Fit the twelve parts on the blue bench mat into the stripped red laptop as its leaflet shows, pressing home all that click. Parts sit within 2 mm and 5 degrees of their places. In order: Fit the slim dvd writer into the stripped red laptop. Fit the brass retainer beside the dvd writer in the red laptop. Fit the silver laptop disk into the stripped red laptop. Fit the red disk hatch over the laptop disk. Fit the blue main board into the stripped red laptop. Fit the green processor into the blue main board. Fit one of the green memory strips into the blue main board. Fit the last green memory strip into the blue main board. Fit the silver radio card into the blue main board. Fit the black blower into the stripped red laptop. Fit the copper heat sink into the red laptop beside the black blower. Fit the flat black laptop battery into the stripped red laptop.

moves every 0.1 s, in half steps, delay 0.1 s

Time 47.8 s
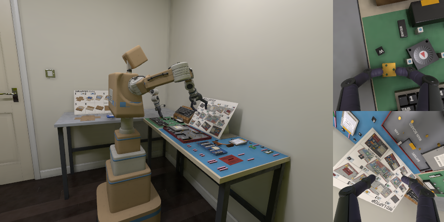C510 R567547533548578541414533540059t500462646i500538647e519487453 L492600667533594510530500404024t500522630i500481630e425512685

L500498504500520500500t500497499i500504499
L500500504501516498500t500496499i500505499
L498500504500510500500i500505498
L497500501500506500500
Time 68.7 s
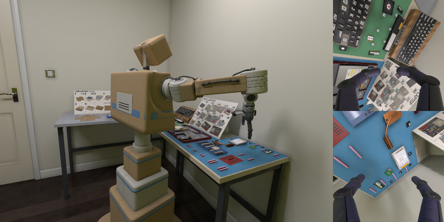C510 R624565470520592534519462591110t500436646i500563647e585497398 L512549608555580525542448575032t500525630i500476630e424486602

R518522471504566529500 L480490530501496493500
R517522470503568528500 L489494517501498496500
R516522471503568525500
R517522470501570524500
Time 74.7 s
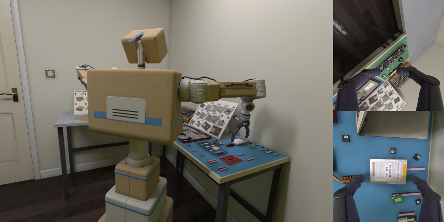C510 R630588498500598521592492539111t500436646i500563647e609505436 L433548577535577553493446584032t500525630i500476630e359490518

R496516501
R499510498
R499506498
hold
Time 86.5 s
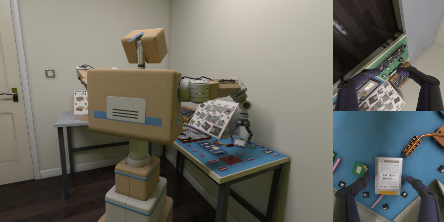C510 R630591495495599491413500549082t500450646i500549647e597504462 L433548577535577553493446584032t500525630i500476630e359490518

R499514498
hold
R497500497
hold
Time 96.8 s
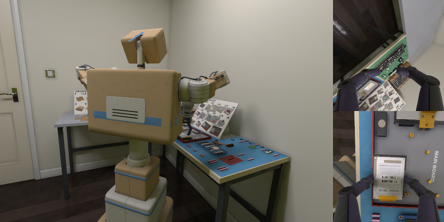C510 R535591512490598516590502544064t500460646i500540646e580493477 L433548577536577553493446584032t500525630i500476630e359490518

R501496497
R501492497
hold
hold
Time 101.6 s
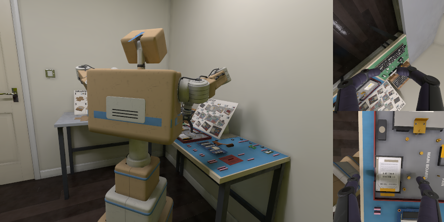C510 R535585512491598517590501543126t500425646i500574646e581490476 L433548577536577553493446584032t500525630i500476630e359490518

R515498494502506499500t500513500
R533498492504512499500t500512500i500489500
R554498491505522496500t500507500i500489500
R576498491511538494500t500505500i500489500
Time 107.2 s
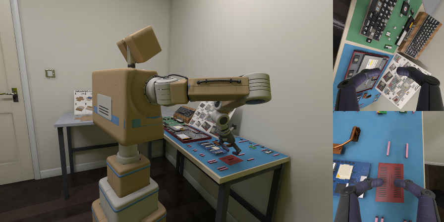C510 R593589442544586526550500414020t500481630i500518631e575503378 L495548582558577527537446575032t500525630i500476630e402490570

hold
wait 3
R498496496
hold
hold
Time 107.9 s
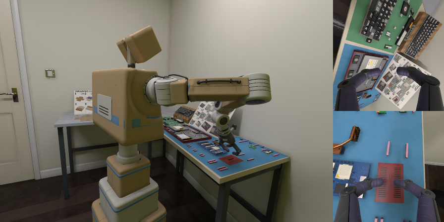C510 R593589442544586526550501414020t500481630i500518631e575503378 L495548582558577527537446575032t500525630i500476630e402490570

hold
R500506497
R501514493500502500500
R502524491
R500530490499502502500
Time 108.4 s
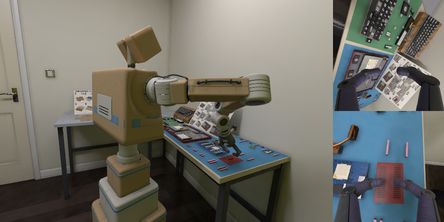C510 R594590441545586526550500413020t500481630i500518631e575504378 L495548582558577527537446575032t500525630i500476630e402490570

R501524493
R497516497
R497510497
R497506497
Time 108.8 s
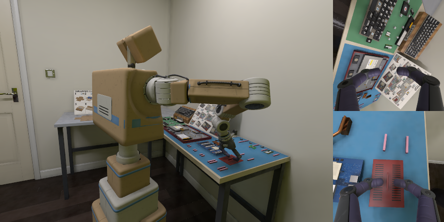C510 R594596440544586525549500413020t500481630i500518631e575507378 L495548582558577527537446575032t500525630i500476630e402490570

hold
hold
R498498499
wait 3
R498500499
R498502499
R498498499
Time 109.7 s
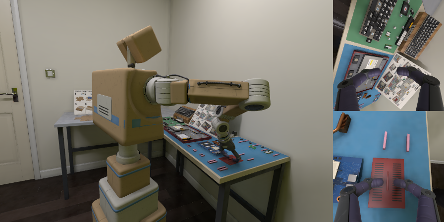C510 R594597440544586525549500413020t500482630i500518630e575508378 L495548582558577527537446575032t500525630i500476630e402490570

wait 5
Rt500506500i500495500
hold
Ri500495500
Rt500503500i500495500
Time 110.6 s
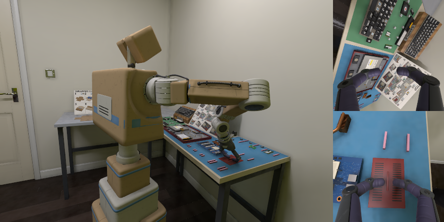C510 R594597440544586525549500413013t500486630i500515631e575508378 L495548582558577527537446575032t500525630i500476630e402490570

R498498499t500502500i500495500
R498500499t500503500i500495500
Rt500503500i500495500
Rt500503500i500495500
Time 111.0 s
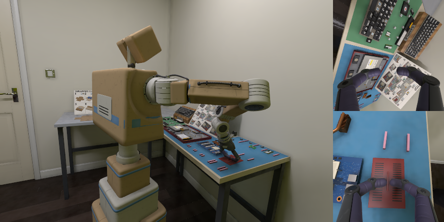C510 R594597440544586525549500413004t500489630i500510630e575508378 L495548582558577527537446575032t500525630i500476630e402490570

Rt500499500i500499500
Rt500501499i500497498
Ri500497497
Rt500503499i500496498
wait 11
R500500497
hold
hold
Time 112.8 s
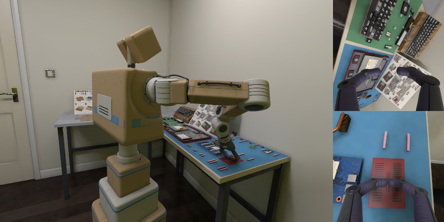C510 R594597440544586525549500413000t500491629i500506630e575508378 L495548582558577527537446575032t500525630i500476630e402490570

R500488497
R497474497500498500500
R489452504499492502500t500503499i500496498
R478438518496484502500i500495498
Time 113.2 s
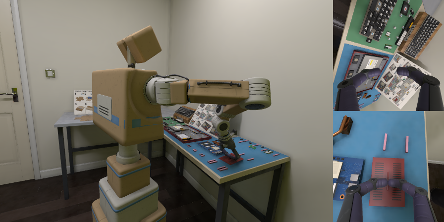C510 R593594440544586526550500413000t500491629i500506630e575507377 L495548582558577527537446575032t500525630i500476630e402490570

R454444548492470504500i500496498
R431462573489458507500t500503498i500495497
R417480587489448507500t500504497i500494496e507470587
R410492592489442507500i500493496e502480589
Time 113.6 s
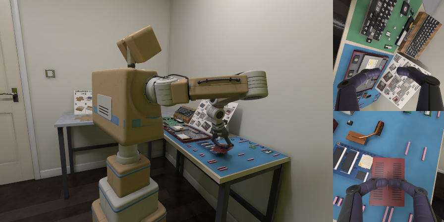C510 R582585452533589530571498429000t500491630i500506630e576500384 L495548582558577527537446575032t500525630i500476630e402490570

R412496591492440507500t500505497i500492495e498492586
R412498593497440507500i500493496
R421498585499448504500i500492495
R430500574500454503500t500506496i500491494
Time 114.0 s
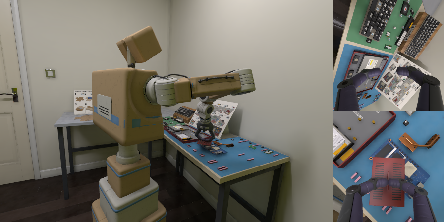C510 R563585472515592536594498466000t500491630i500506630e575497403 L495548582558577527537446575032t500525630i500476630e402490570

R439500564502464504500t500505497i500492496
R454496548503476503500t500504497i500493496
R468496531503484503500i500494497
R482496516502492501500t500502498i500496498
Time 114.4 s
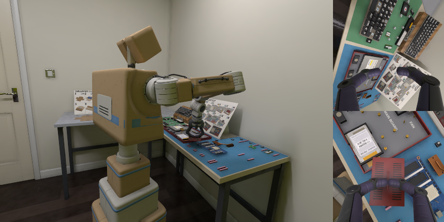C510 R550585486504592539599500489000t500491630i500506630e573499416 L495548582558577527537446575032t500525630i500476630e402490570

R493496505
R497496500
Rt500503499
R500498497502498501500
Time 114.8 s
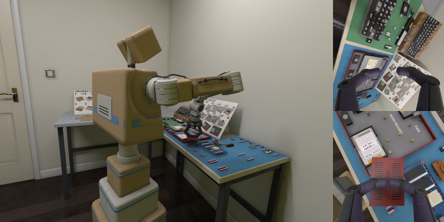C510 R549585487503592539600500491000t500491630i500506630e572499419 L495548582558577527537446575032t500525630i500476630e402490570

hold
hold
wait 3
R503498497
hold
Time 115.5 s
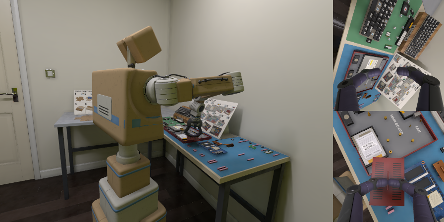C510 R549585487502592540600501492000t500491630i500506631e572499418 L495548582558577527537446575032t500525630i500476630e401490570

R500498497
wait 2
B500499503
B500495513
B499490528
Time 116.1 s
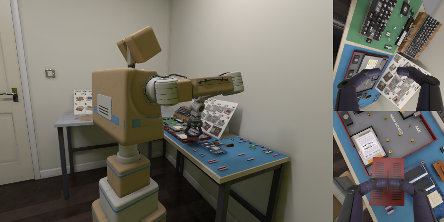C510 R549585488502592540600501493000t500491630i500506631e572499418 L495548583558577527537446576032t500525630i500476630e401490570

B499485542
B500481553
B500478561
B499475569
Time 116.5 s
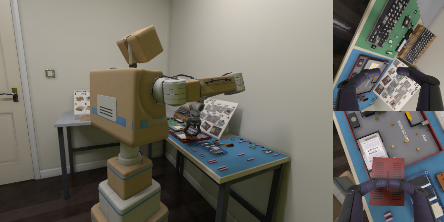C510 R547585494498592540600501504000t500491630i500506631e578499427 L482548582554577534528446579032t500525630i500476630e391490558

B499474574
B500475572
B500475569
B499477564
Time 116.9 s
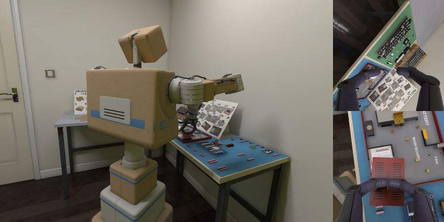C510 R541585504489592538597501525000t500491630i500506631e586499446 L459548576546577545510446583032t500525630i500476630e375490534

B499480557
B500484543
B500489530
B499495516
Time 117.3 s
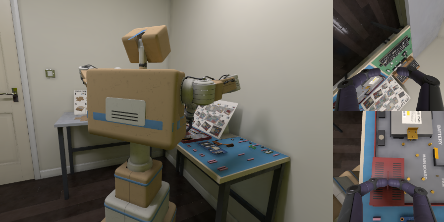C510 R535585512483592536591501541000t500491630i500506631e589499462 L442548569538577552496446584032t500525630i500476630e366490513

hold
hold
hold
hold
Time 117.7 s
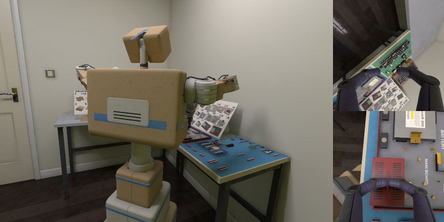C510 R534585513482592535590501544000t500491630i500506631e589499465 L439548567536577553493446584032t500525630i500476630e365490509

hold
hold
hold
R507498491
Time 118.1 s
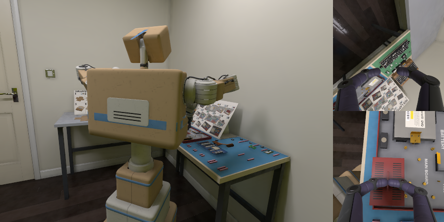C510 R534585513482592535590501544000t500491630i500506631e589499465 L439548567536577553494446584032t500525630i500476630e365490509

R511498485500502500500
R508502486
R502508493
R499508498
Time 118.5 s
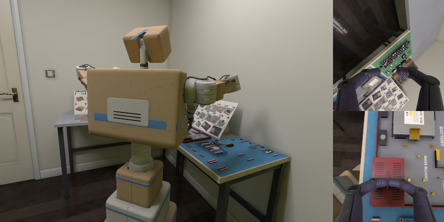C510 R535585511482592535590501543000t500491630i500506631e591499463 L439548567536577553494446584032t500525630i500476630e365490509

R500506500
R499506498
R500506496
R501504497
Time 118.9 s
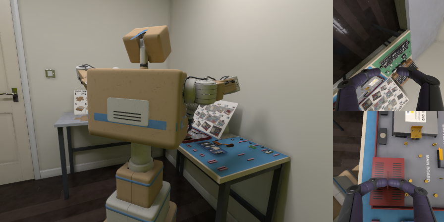C510 R535587511482592535590501543000t500491630i500506631e590501464 L439548567536577553494446584032t500525630i500476630e365490509

hold
R499498498
hold
hold
R501498497
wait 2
R501500497503500501500
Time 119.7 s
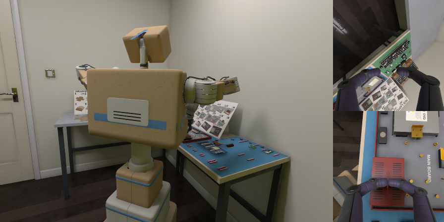C510 R535588511482592535590501543000t500491630i500506631e590502464 L439548567536577553494446584032t500525630i500476630e365490509

R502504499506500500500
R503506501508500499500
R503506501
R502508499503500501500
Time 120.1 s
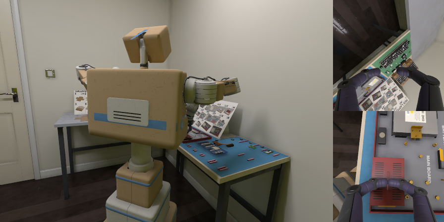C510 R535589512482590539590499543000t500491630i500506631e591503464 L439548567536577553494446584032t500525630i500476630e365490509

hold
R503502497
R503502497t500504498
R503502497
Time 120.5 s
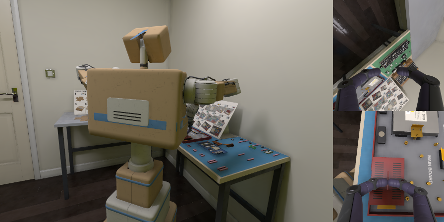C510 R535591512482590539590499543000t500491630i500506631e591504463 L439548567536577553494446584032t500525630i500476630e365490509

R502502495t500504497i500495497
R502502495t500505497i500494497
R501498497t500505496i500493496
Rt500506496i500492496
hold
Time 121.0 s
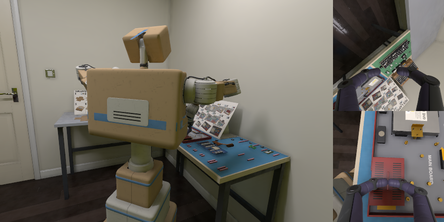C510 R535591512482590539590499543000t500491630i500506631e591505463 L439548567536577553494446584032t500525630i500476630e365490509

hold
hold
hold
R501498497
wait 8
Rt500503498i500496498
R501496497t500499500i500499500
Rt500498500i500502500
Rt500496500i500505500
Rt500494500i500510500
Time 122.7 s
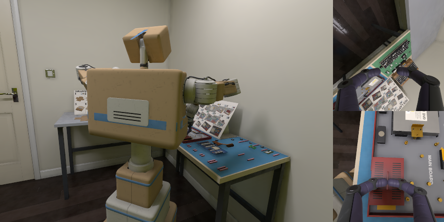C510 R535591512482590539590499543000t500490630i500506631e591505464 L439548567536577553494446584032t500525630i500476630e365490509

Ri500508500
hold
hold
hold
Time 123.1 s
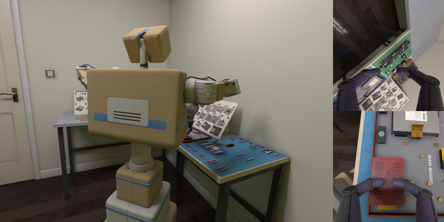C510 R535591512482590539590499543014t500484630i500515631e591505464 L439548567536577553494446584032t500525630i500476630e365490509

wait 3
R500494496
R501486497
R499480498
R499478498
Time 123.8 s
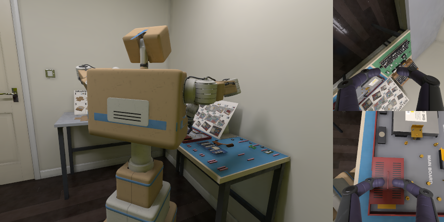C510 R535590512482590539590499543015t500484630i500515631e591504463 L439548567536577553494446584032t500525630i500476630e365490509

R501484497
R501492497
hold
hold
